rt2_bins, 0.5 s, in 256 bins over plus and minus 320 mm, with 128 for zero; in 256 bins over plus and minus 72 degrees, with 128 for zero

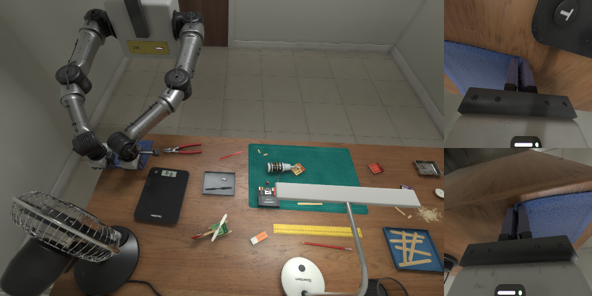R 687 -61 15, -6 0 -100, -100 0 6, 7. L 686 62 15, -6 0 -100, 100 0 -6, 6. Base. Camera 1107 449 811, -56 -4 -83, -6 100 -1

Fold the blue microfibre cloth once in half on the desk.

0 117 128 140 128 107 128 255 117 128 140 128 107 128 243 128 128 128
